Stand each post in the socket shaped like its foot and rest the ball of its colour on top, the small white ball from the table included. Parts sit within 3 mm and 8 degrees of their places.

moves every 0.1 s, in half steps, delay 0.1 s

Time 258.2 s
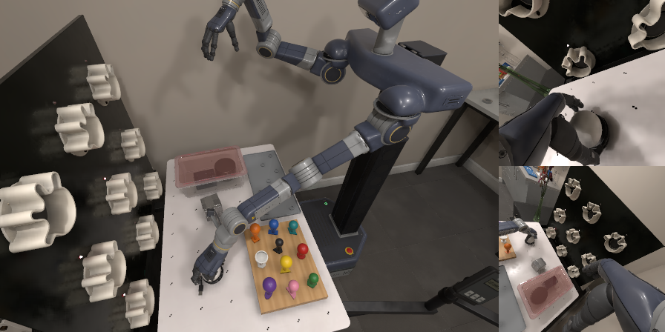C544 R472576476501600500426500433096t515488623i521606624m504606625r487607622l472604602e515587531 L459708335500600501576500565088t515505625i524402626m507402625r490459566l478461559e543651397

hold
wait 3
L505498503
hold
hold
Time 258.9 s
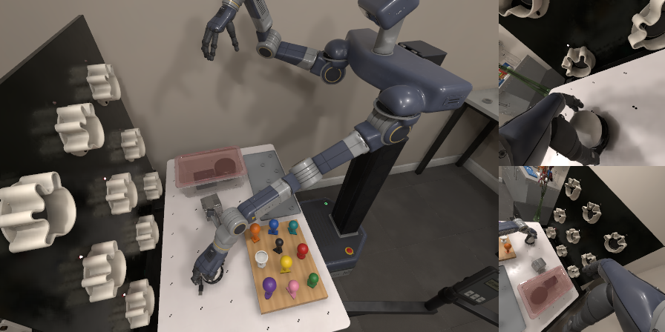C544 R472576476501600500426500433096t515488623i521606624m504606625r487607622l472604602e515587531 L459708335500600500576500565088t515505625i524402626m507402625r490459566l478461559e543651397

hold
L502496499t500492500i500507500m499508500
Lt500489500i500511500m499512500
Lt500490500i500510500m500511500
Lt500497500i500503500m500505500
Lt500502500i500499500m501500500
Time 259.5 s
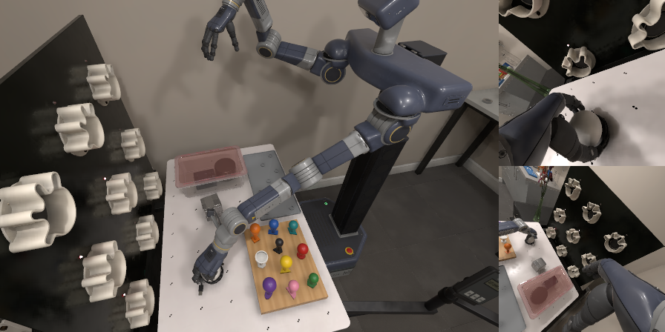C544 R472576476501600500426500433096t515488623i521606624m504606625r487607622l472604602e515587531 L458708335500600500576500565068t515495625i524412626m506412625r490459566l478461559e543651397

Lt500497500i499501500m500502500
Lt500492500i499503500m500504500r500500497l500500498
Lt500488500i499505500m500506499l501500497
L505486503
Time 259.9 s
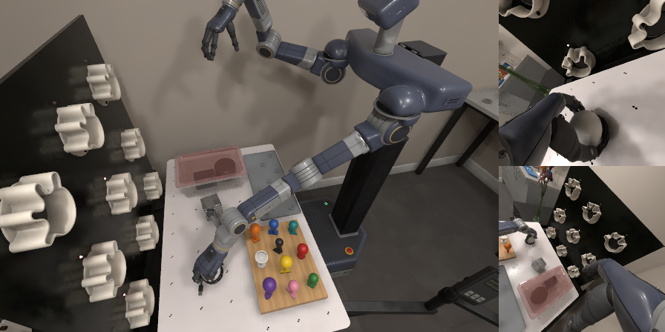C544 R472576476501600500426500433096t515488623i521606624m504606625r487607622l472604602e515587531 L458708335500600500576500565067t515494625i523413626m506413625r490459565l478461559e543651397

L505464503i500506500m500507499r499500497l501499498e491490511
L511440503t501489500l500500498
L522418504i500505500r500500497l500500498
L536414508r500499497l500500498
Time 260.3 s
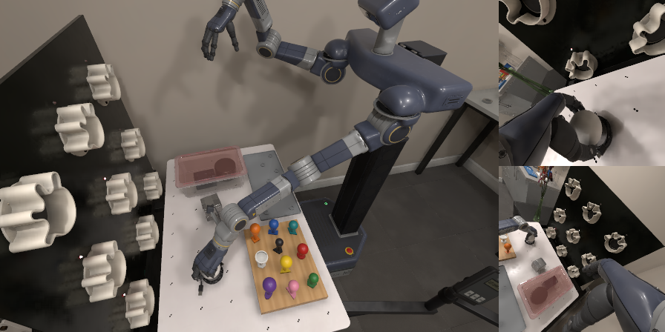C544 R472576476501600500426501433096t515488623i521606624m504606625r487607622l472604602e515587531 L459701335499600500576500565065t515494625i524414626m506414625r490459561l479460556e542650400

L551418509
L566430511r500499497l500499498
L577442512
L586458513e515522529
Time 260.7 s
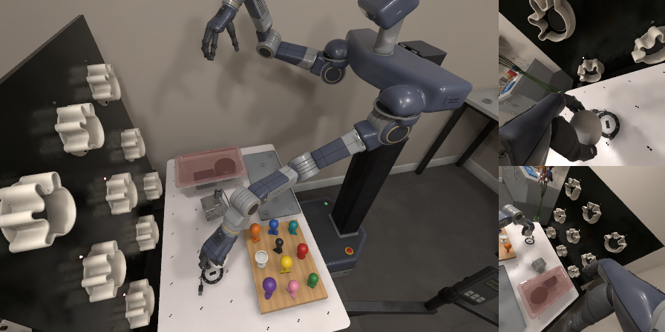C544 R472576476501600500426501433096t515488623i521606624m504606625r487607622l472604602e515587531 L469683337499600500576501566065t515494625i524414626m506414625r490458558l478460553e544653407

L592470513t500489500r500499499l500499498e519524528
L596484514e526530523
L598498513
L588514513
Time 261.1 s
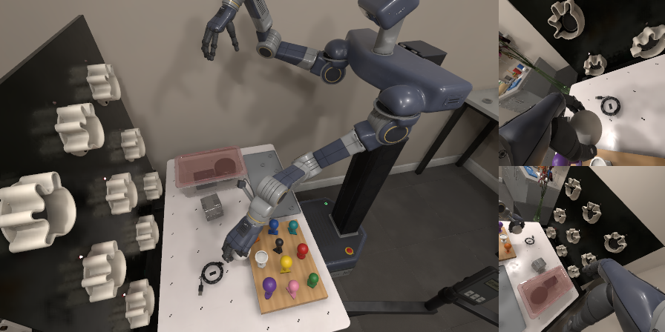C544 R472576476501600500426501433096t515488623i521606624m504606625r487607622l472604602e516587531 L488677340499600500576501566065t515494625i524414626m506414625r490458556l478458551e549660413

L568530510
L542538506
L518534503
L504524501
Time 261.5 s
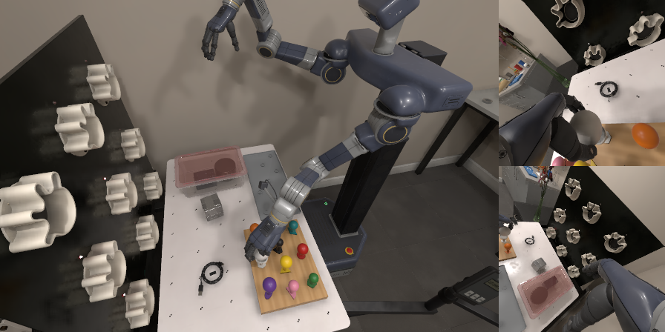C544 R472576476501600500426500433096t515488623i521606624m504606625r487607622l472604602e516587531 L503682342499600500576501565065t515494625i524414626m506414625r490457556l478458551e558668416

L502512499
L503504501
L503502501
L502500499
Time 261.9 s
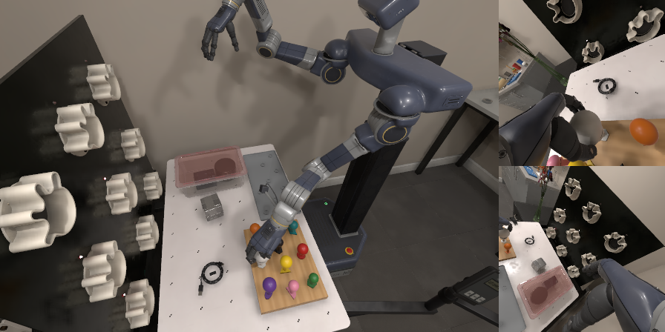C544 R472576476501600500426500433096t515488623i521606624m504606625r487607622l472604602e515587531 L503685342500600500576500565065t515494625i524414626m506414625r490457556l478458551e560669417

hold
hold
hold
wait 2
L503502501
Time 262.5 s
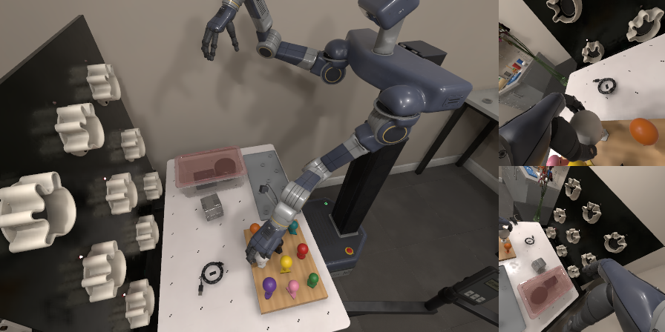C544 R472576476501600500426500433096t515488623i521606624m504606625r487607622l472604602e515587531 L503686342500600500576500565065t515494625i524414626m506414625r490457556l478458551e560669417

L502508499
L502512499
L504510499
L502508499
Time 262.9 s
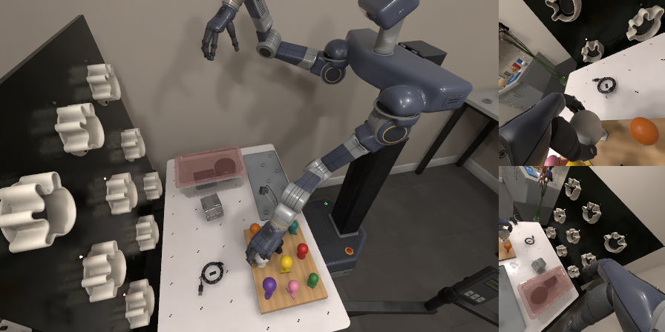C544 R472576476501600500426500433096t515488623i521606624m504606625r487607622l472604602e516587531 L503688342500600500576500565065t515494625i524414626m506414625r490457556l478458551e561670417

hold
hold
hold
L502498499
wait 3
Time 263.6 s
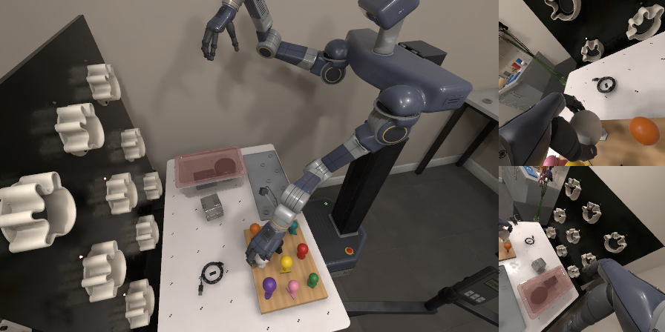C544 R472576476501600500426500433096t515488623i521606624m504606625r487607622l472604602e515587531 L503688342500600500576500565065t515494625i524414626m506414625r490457556l478458551e561670417

L503500501
Lt500494500i500502500m500503500
Lt500499500i500501500m500501500
Lt500501500i500499500m500499500
Lt500502500i500497500m500497500
L504494499t500503500i500496500m500496500
L504484499t500507500i500492500m500491500r500501502l500501501
